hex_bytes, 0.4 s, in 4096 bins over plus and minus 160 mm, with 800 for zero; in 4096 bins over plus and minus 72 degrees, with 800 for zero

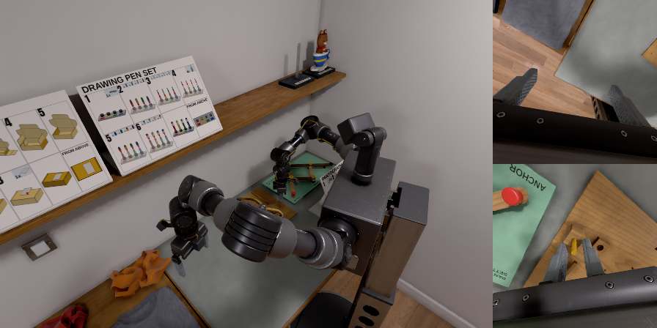R 153 1125 1184, 0 100 0, -1 0 -100, 24. L -197 771 545, 0 100 0, 49 0 87, 110. Base. Camera 1201, -2 59 80, 100 4 0

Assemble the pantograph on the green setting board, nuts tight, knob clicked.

8057FF832800800800C75800800800800800800000800800800
